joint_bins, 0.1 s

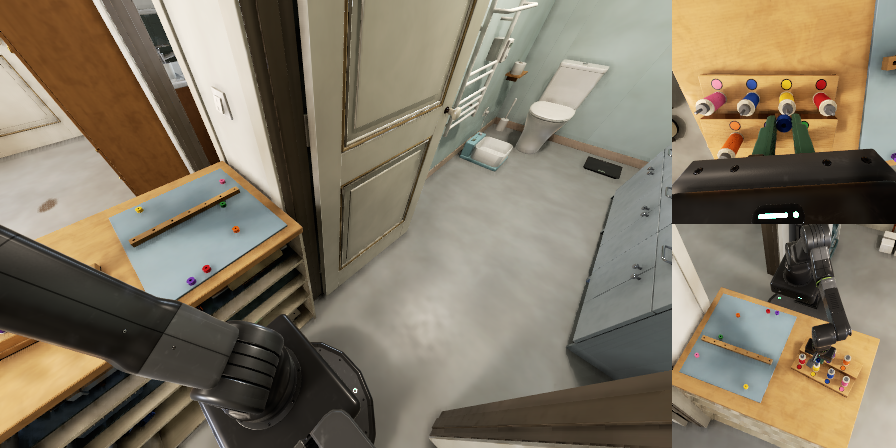R joints -35 41 58 0 81 38, 585 289 141, 0 -1 -100, -5 -100 1, 19. Torso joints 396. Base. Head -45 48. Camera -113 -54 576, 47 -47 -74, -71 -71 0

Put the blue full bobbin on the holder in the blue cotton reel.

124 132 121 128 131 132 0 128 128 128 128 128 128
